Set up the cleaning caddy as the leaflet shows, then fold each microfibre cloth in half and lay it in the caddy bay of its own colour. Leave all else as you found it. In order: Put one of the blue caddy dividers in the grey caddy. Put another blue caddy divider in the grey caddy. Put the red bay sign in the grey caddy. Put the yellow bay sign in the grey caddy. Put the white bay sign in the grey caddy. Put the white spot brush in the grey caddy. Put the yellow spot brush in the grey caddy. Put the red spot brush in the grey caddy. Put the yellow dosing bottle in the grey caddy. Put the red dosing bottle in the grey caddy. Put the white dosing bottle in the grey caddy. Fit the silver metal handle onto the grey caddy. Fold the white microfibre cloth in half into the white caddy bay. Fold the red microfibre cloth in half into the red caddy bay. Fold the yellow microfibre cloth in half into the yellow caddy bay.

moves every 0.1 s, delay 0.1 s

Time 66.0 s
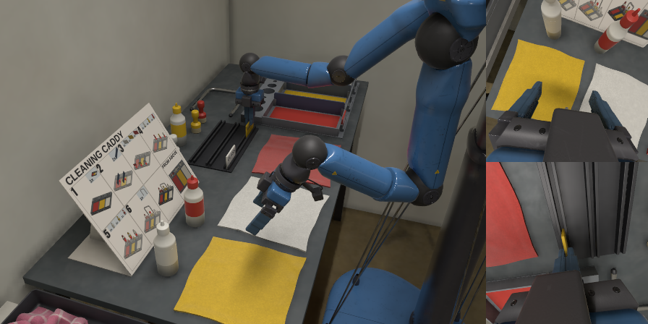C534 R505704627500600500405500532004e578642596 L505682464451586509518500598094e606664472

R507467503
R520474509
R534485516
R540493521
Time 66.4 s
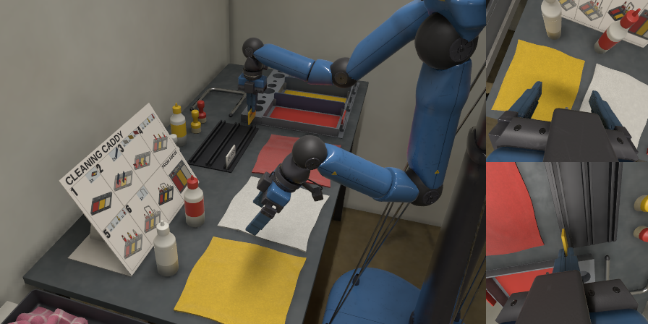C534 R511692630499600500405499532004e584646597 L505682464451586509518500598094e606664472

R542499522501500499500
R542501522
R540500521
R541500520
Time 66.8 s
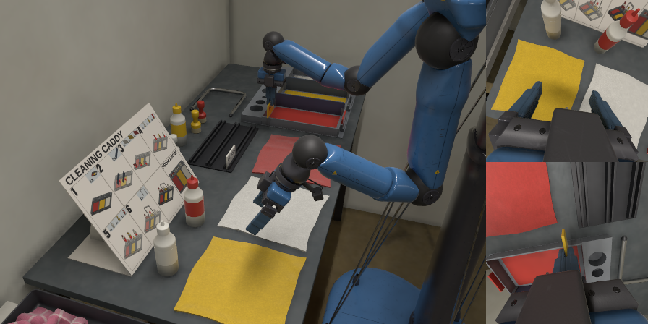C534 R527691638500600501405499532004e593651597 L506682465451586509518500598094e606664472

R541502520501500499500
R541502521
R541500522
R542499522
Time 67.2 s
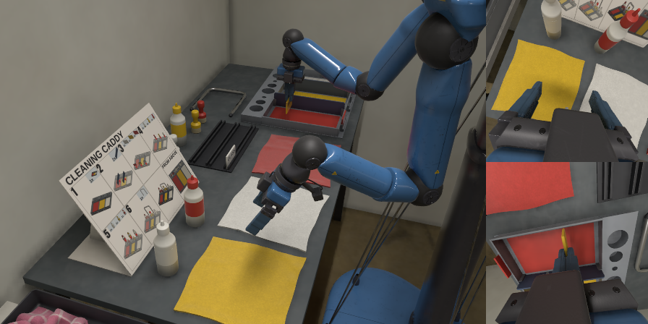C534 R545692647500600502405500532004e604655597 L505682464451586509518500598094e606664472

R541499521501500499500
R540500521
R540500521
R540499522
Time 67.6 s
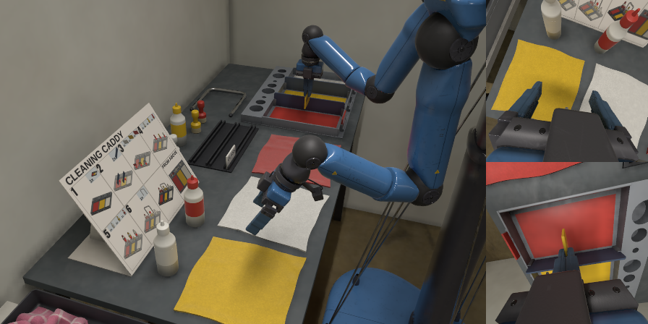C534 R565691658501600502405500532004e614658598 L506682464451586509518500598094e606664472

R540499521501500499500
R540500521
R539500520
R538500521501500500500
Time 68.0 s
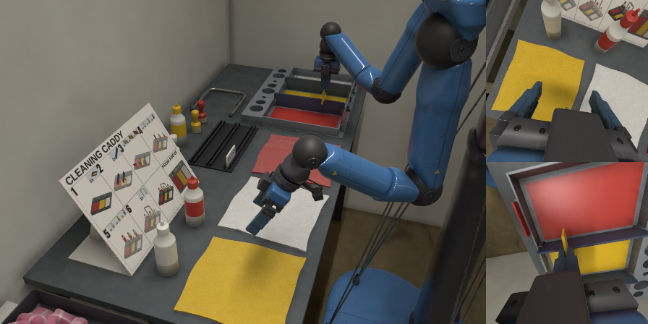C534 R583691667501600503405500532004e620659600 L506682464451586509518500598094e606664472

R538500521
R539500522501501499500
R539501521
R532508516499500500500
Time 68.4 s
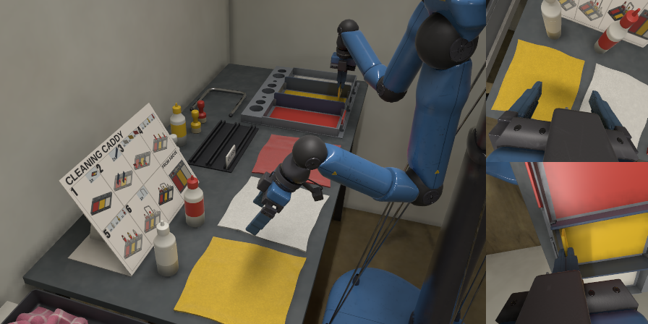C534 R599691676501600504406500533004e623659602 L506682464451586509518500598094e606664472

R523515511498500501500
R513516506498500501500
R506512503498500500500
R502506501
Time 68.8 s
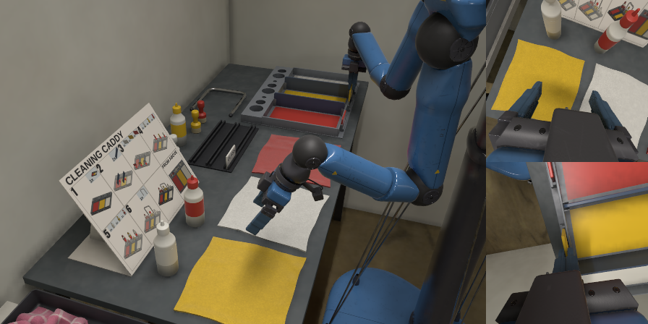C534 R610698681500600501406500533004e626658605 L506682464451586509518500598094e606664472

R500502500
hold
hold
hold
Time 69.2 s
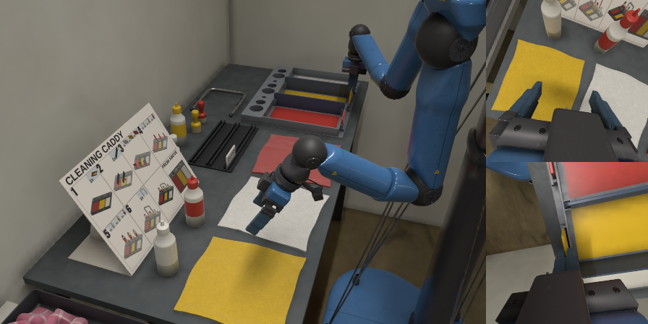C534 R610699681500600500406500533004e626658605 L506682464451586509518500598094e606664472

hold
R500500501
R499501502
R499502502
R499502501
R500503500
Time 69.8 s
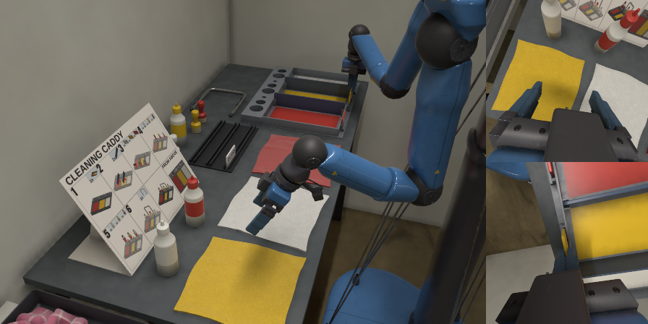C534 R610699682500600500406500533004e626658606 L506682464451586509518500598094e606664472

R500503500
R500503500
R500502500
R500502499
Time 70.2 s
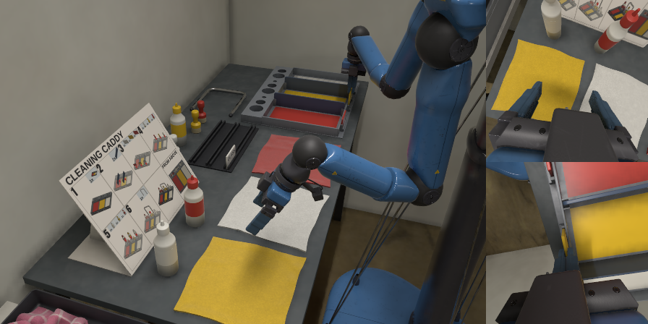C534 R609701682500600500406500533004e626658605 L506682464451586509518500598094e606664472

hold
hold
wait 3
R501501500
R501502500
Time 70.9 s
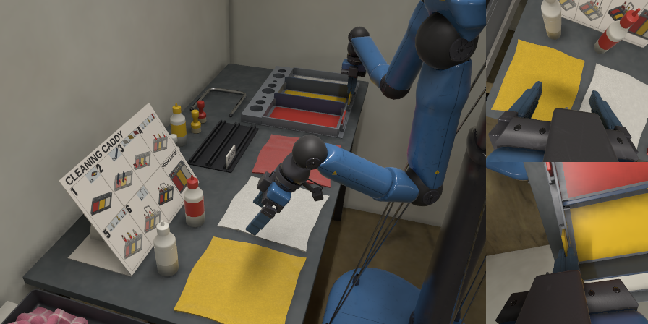C534 R609701682500600500406500533004e626658605 L506682464451586509518500598094e606664472

R500503500
R500504500
R500504500
R500504500
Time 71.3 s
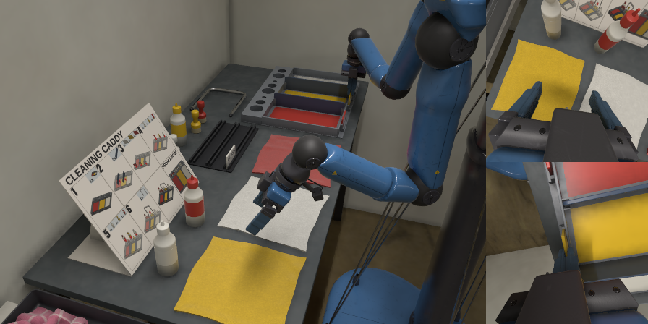C534 R610703682500600500406500533004e626658605 L506682464451586509518500598094e606664472

R500504500
R500504500
R499504500
R499504500
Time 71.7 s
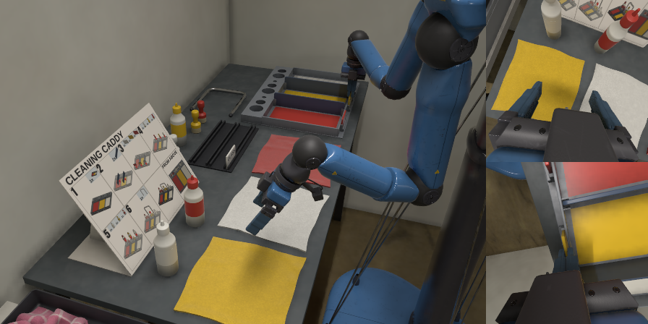C534 R609705682500600500406500533004e626658605 L506682464451586509518500598094e606664472

R500504500
R501505499
R501505499
R500504500
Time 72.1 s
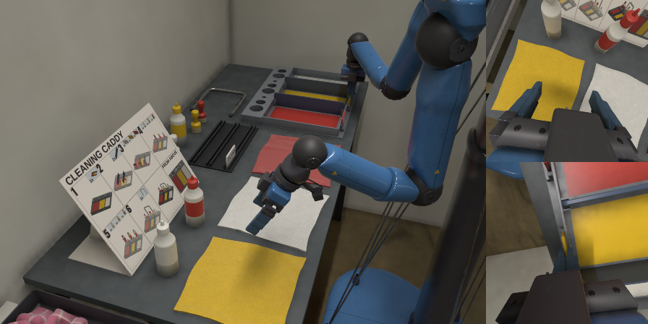C534 R609707682500600500406500533004e626658604 L506682464451586509518500598094e606664472

R500503500
R500500500
hold
hold
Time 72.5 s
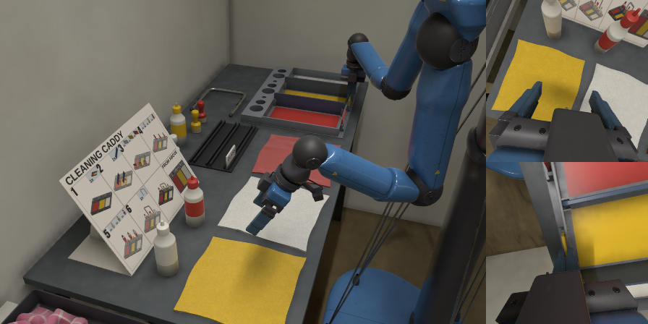C534 R609707682500600500406500533004e626658604 L506682464451586509518500598094e606664472

hold
hold
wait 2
R500501501
R500502501
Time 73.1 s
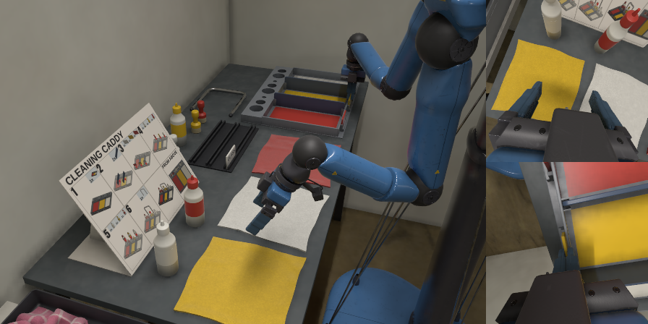C534 R609707682500600500406500533004e626658604 L506682464451586509518500598094e606664472

hold
R500503501
hold
R500504501
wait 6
R500502501500500501524
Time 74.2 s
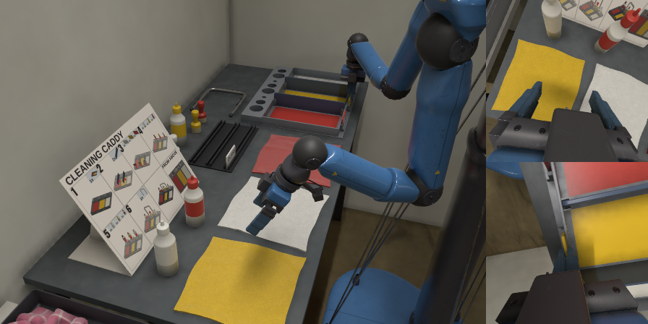C534 R609707682500600500406500533004e626658605 L506682464451586509518500598094e606664472

R500500501
R500500500500500500500
R500500500
R500499500
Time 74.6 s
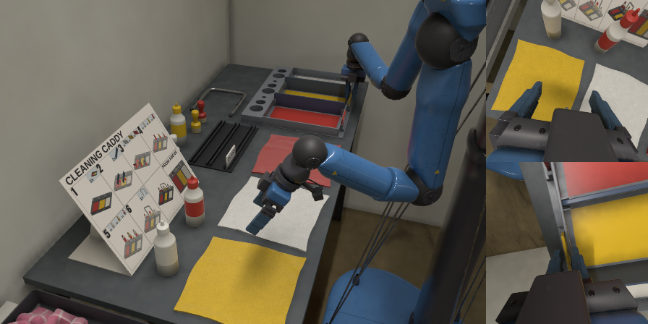C534 R609708682500600500406500533028e626658605 L506682465451586509518500598094e606664472

hold
hold
hold
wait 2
R500491500
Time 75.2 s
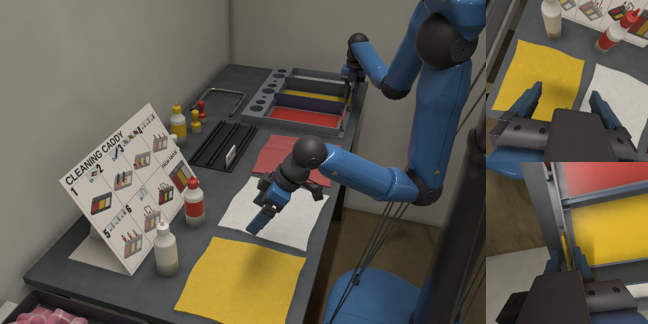C534 R609707682500600500406500533028e626658605 L506682464451586509518500598094e606664472

R499482498
R492478493
R483479485
R473487477
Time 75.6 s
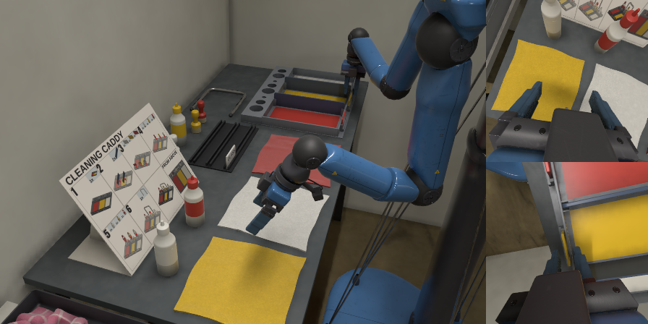C534 R607700680500600500406500533028e625658603 L506682464451586509518500598094e606664472

R467496472
R465499469
R465499468
R465500468
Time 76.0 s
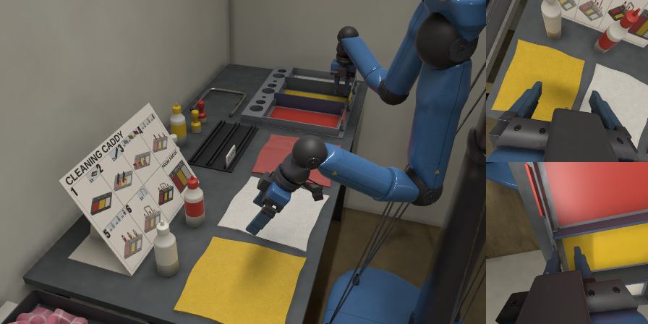C534 R592697667500600500406500533028e623660596 L505682464451586509518500598094e606664472

R465501468
R465500470
R465499471
R465499471
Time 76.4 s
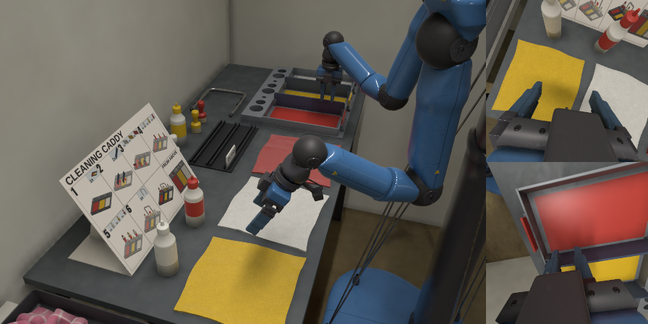C534 R577697653500600500406500533028e620661590 L506682464451586509518500598094e606664472

R466501471
R467501470
R467499468
R466500468
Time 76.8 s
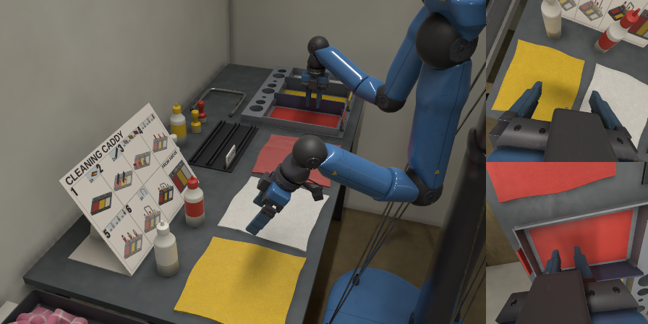C534 R561697640500600500406500533028e617661587 L505682464451586509518500598094e606664472

R465501469
R465500470
R466499469
R466499470
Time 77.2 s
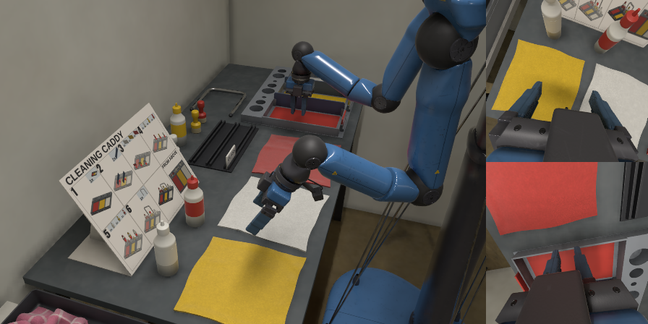C534 R546697626500600500406500533028e611660586 L506682464451586509518500598094e606664472

R466499470
R465499469
R466500468
R466500468
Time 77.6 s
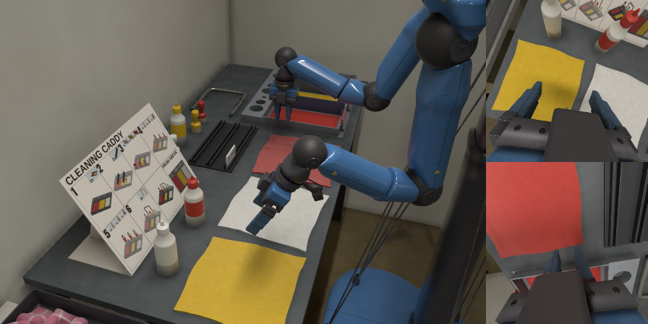C534 R530697612500600500406500533028e601657584 L506682464451586509518500598094e606664472

R465500469
R465500470
R467499470
R467498470
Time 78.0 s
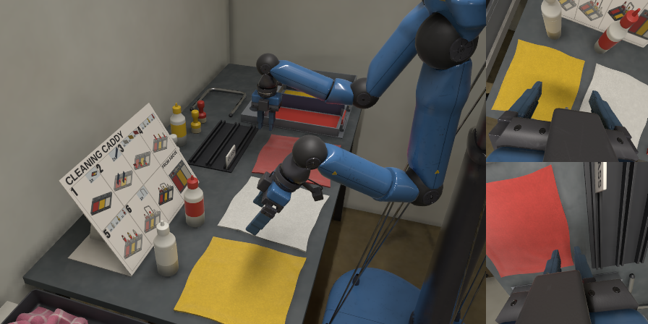C534 R515698598500600500406500533028e590653581 L505682464451586509518500598094e606664472

R466498470
R465499470
R466500470
R468502473
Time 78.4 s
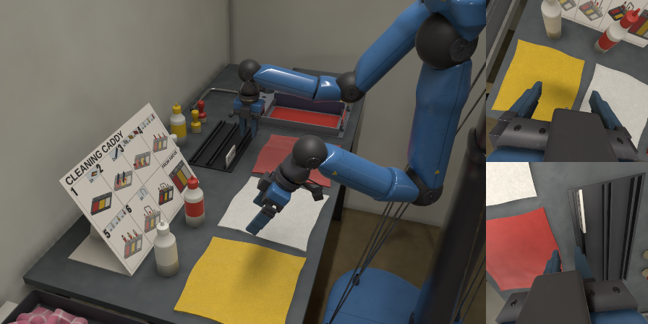C534 R501697587500600500406500533028e580647578 L506682464451586509518500598094e606664472

R472505479
R480507488
R487508495
R494505499
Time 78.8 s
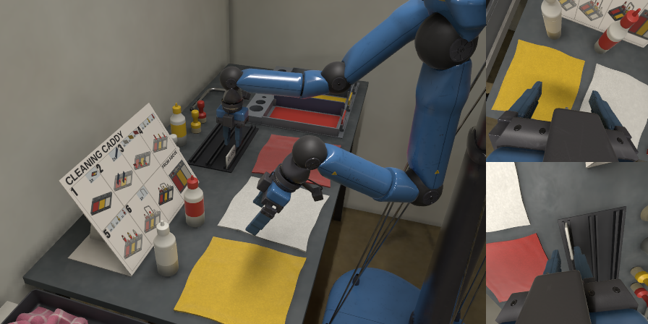C534 R489700577500600500406500533028e569637575 L505682464451586509518500598094e606664472

hold
R500500500
hold
hold
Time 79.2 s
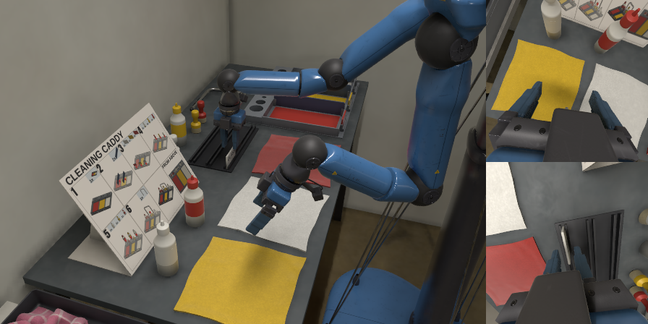C534 R488701577500600500406500533028e567636575 L506682464451586509518500598094e606664472

R500502500
R500505501
R501507501
R502508500
R502510499
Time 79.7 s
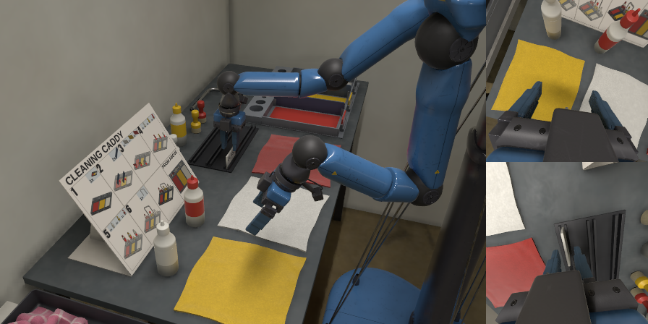C534 R488703577500600500406500533028e567636575 L505682464451586509518500598094e606664472

R501509499
R500506500
R500504500
hold
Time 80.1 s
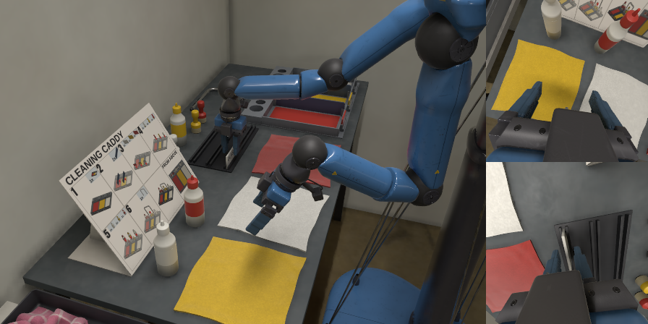C534 R488707577500600500406500533028e567636575 L505682464451586509518500598094e606664472

R500500500
hold
hold
R500500500500500500472
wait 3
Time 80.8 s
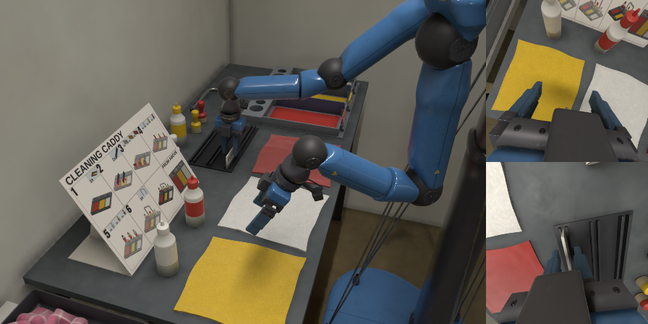C534 R488707577500600500406500533028e567635575 L505682464451586509518500598094e606664472

hold
hold
hold
hold
hold
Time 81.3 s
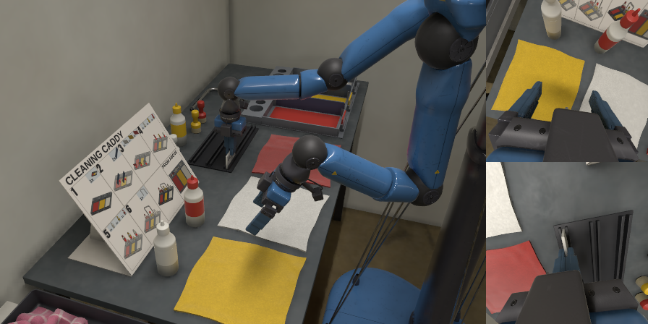C534 R488707577500600500406500533004e567635575 L505682464451586509518500598094e606664472

hold
R500490500
R501480500
R505473505
R511470513
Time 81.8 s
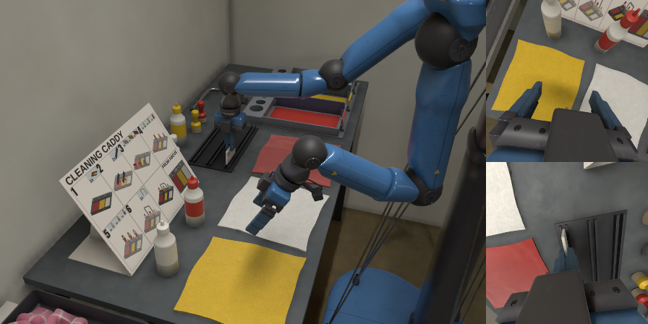C534 R489700578499600500406499533004e569637575 L505682464451586509518500598094e606664472

R520479524501500499500
R528491532
R531498535501500499500
R531500536502500499500
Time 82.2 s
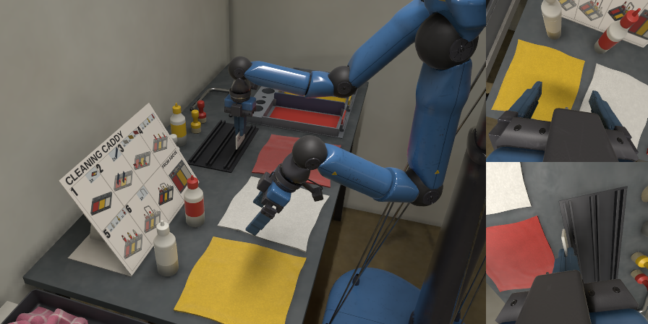C534 R500694590500600501406500533004e578645580 L505682464451586509518500598094e606664472

R531499536
R531497536502500499500
R531497536
R532499536501500499500
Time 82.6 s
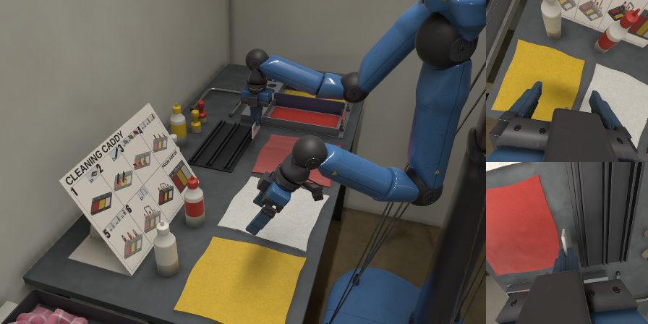C534 R512693604501600503406499533004e586650583 L505682464451586509518500598094e606664472

R531499537502500499500
R530499536
R530498536502500499500
R531498536
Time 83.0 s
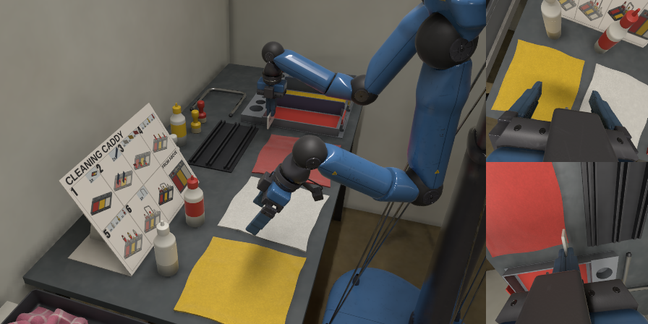C534 R527693623501600506406499533004e597655589 L506682464451586509518500598094e606664472

R530498535501500499500
R530498535502500499500
R531498535
R532499536502500499500
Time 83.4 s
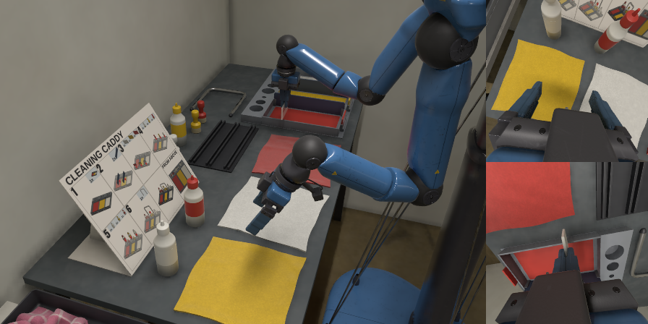C534 R541692638502600507405500533004e604657592 L505682464451586509518500598094e606664472

R531498536
R530498535
R530498534
R531499534
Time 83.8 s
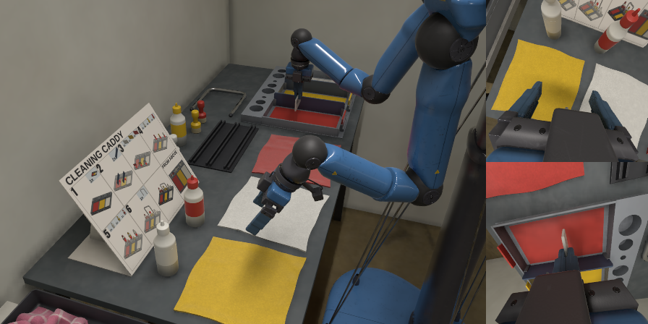C534 R555691654503600508405500533004e608657597 L506682464451586509518500598094e606664472

R532499534
R534499533
R534499533500500500500
R533499533
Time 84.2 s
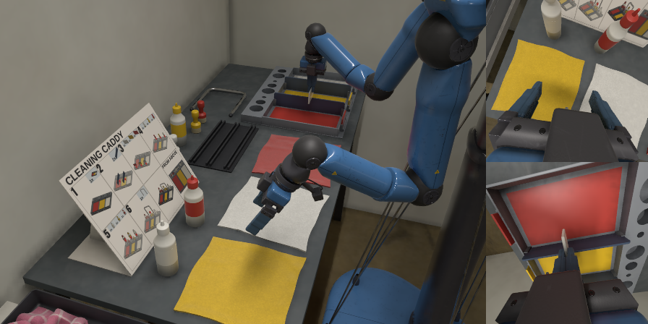C534 R570691669503600508405500533004e612657602 L506682464451586509518500598094e606664472

R533500533499500500500
R534501533
R534500533
R533500533500500500500
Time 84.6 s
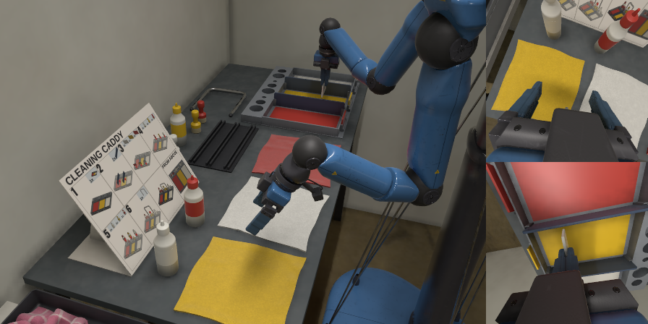C534 R585691684502600507405500532004e616654610 L505682464451586509518500598094e606664472

R533499533499500500500
R533498533
R533498534500500500500
R533500533500500500500
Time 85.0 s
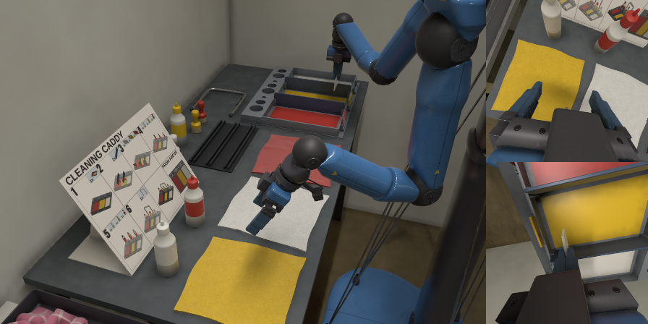C534 R598691697502600505405500532004e619651618 L506682464451586509518500598094e606664472

R533500533499500501500
R533499534
R533499534
R533501532500500500500
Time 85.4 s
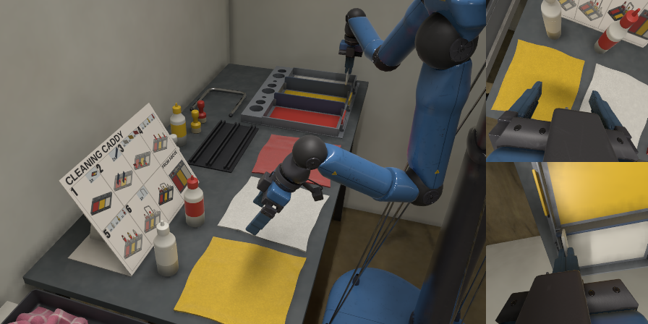C534 R614691714501600503405500532004e625641633 L506682464451586509518500598094e606664472

R527508526499500500500
R520515518498500500500
R511516510498500500500
R504513505499501501500
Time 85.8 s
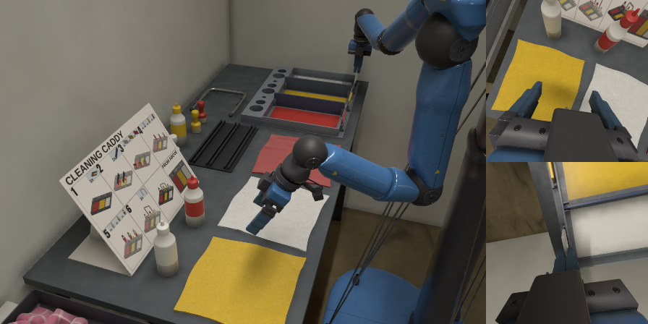C534 R624696722501600501405500532004e628633641 L506682464451586509518500598094e606664472

hold
R500501500500500500500
hold
hold
